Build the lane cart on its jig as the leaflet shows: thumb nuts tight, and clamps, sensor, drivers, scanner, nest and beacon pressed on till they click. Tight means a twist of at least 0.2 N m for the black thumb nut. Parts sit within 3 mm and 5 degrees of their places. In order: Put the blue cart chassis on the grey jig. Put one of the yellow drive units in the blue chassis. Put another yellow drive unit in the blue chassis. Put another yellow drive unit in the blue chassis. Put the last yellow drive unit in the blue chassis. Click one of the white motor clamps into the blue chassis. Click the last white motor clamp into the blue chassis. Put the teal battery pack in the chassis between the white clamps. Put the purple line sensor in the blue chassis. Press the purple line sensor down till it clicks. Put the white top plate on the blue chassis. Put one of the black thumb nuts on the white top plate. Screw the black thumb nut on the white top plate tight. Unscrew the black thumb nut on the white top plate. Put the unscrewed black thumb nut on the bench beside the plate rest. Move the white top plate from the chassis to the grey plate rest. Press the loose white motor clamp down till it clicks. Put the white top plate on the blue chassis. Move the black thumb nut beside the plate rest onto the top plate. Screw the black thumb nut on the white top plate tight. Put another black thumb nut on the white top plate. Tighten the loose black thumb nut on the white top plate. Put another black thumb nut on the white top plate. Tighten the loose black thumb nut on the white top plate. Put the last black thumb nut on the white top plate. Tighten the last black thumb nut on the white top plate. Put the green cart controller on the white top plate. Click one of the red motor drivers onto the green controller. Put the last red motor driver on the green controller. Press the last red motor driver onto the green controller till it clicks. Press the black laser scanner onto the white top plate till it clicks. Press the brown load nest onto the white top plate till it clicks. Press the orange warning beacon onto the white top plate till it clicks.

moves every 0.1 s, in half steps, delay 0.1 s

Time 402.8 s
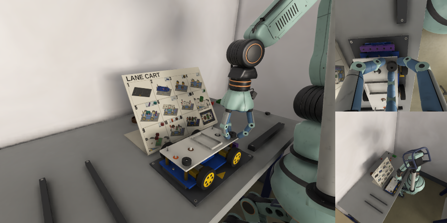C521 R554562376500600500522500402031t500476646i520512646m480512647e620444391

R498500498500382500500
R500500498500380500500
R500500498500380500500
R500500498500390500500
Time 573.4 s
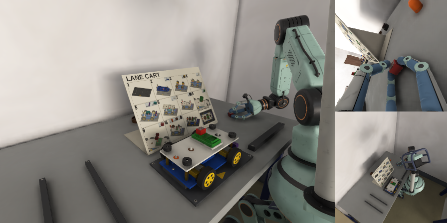C521 R588578463404526495526597501023t500490646i523512648m481511647e629479446

Ri505504501m495503501
Rm495503501
Ri502504501
Ri500504501
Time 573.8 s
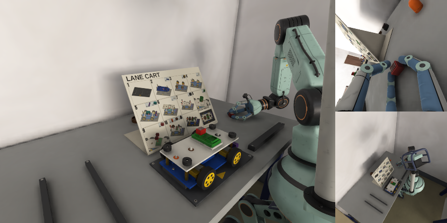C521 R588578463404526495526597501028t500491646i526513649m476514647e629479446

Ri497503501m497502501
Ri495503500m496503501
Ri493503500
Ri494502499m497503501
R500500500i497501499m499502500
R512488500i501500500m500501500
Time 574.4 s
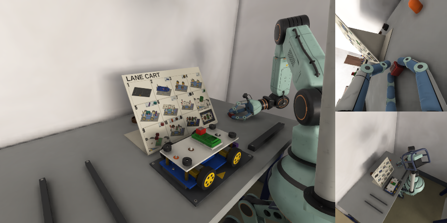C521 R588578463404526495526597501027t500491646i520514649m473515648e629479446

R526474501t500499500i505500501
R529464500501500494500t500484500i509503499m494503499
R524458501500500488500t500474500i514507498m487507499
R512452500501498478500i508505498m491505499
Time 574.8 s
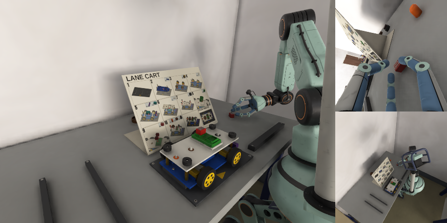C521 R593572463404529496529596501038t500482647i525515648m470517648e631475442

R502450500501498465500i504502499m498502499
R492444498502500449500t500496500m505498499
R486442497502500439500
R484454499503500444500
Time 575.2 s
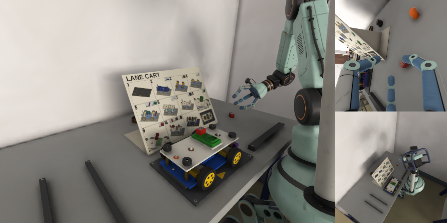C521 R593561463418557496557582502058t500465646i532518647m466520647e621458424

R484472501504500450500
R482478500503498447500m501499500
R476478499502498441500
R476482499504500442500
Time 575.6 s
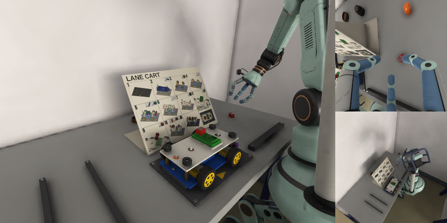C521 R590555463448585497585552504056t500464647i532518647m469518646e610448401

R482492500503502447500
R485510501502500449500
R490526500502500451500
R494526501503500464500
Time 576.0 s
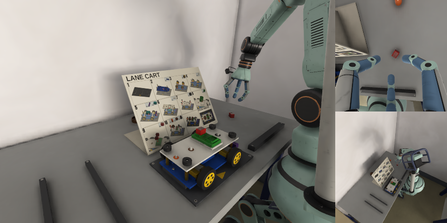C521 R587556463485599499599515505056t500464647i532518647m469518646e607446391

R496518501502500478500
R500510500
R500504498
hold
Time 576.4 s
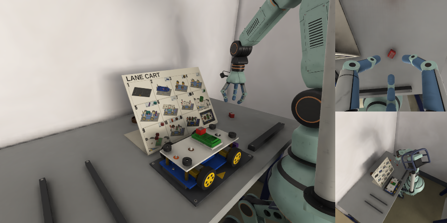C521 R587559463499600500600501505056t500464647i532518647m469518646e605447394

R500500500500500498500
hold
R500500500
hold
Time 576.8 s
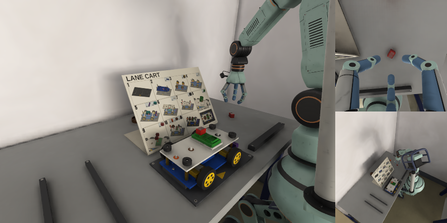C521 R587559463500600501600500505056t500464647i532518647m469518646e605447394

hold
R500496498500518502500
R502496498500534502500
R502508498498542500500
R503522496498542500500
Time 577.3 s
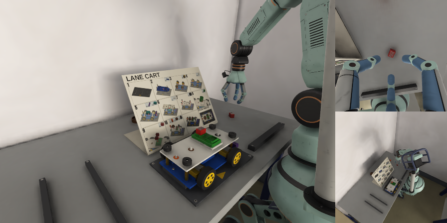C521 R587559462499600500599501488056t500464647i532518647m469518646e605447394

R503530496500540500500
R502528498500536500500
R500524498500528500500
R500520500500520500500
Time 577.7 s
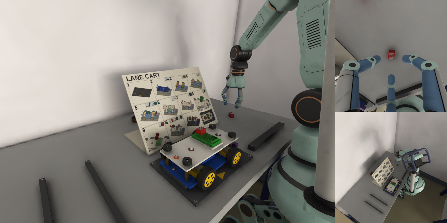C521 R587565462500600499592500460056t500464647i532518647m469518646e604448397

hold
R500502500
hold
hold
hold
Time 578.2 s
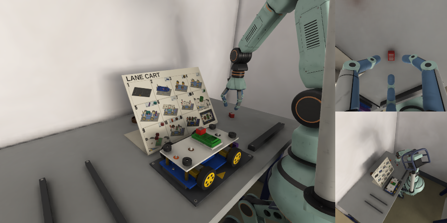C521 R587567462500600499589500455056t500464647i532518647m469518646e604448398

R500522500
R500542500502500498500
R500550500
R500546500
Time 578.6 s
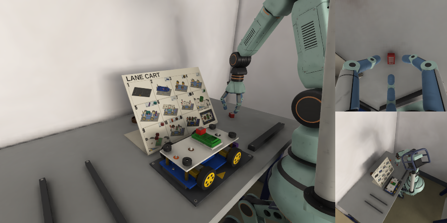C521 R587573462500600500589500455056t500464647i532518647m469518646e603449401

R500534500
R500520500
R500508500
hold
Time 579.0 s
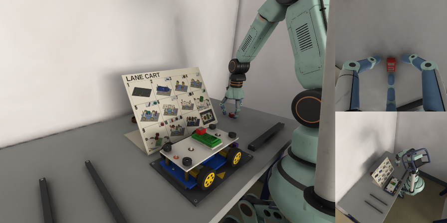C521 R587579462500600500589500455056t500464647i532518647m469518646e601451406

R500500500
hold
Rt500506500i494497499m505497500
Rt500512500i489494499m510494500
Rt500512500i489494500m510494500
Rt500512500i490494500m510494500
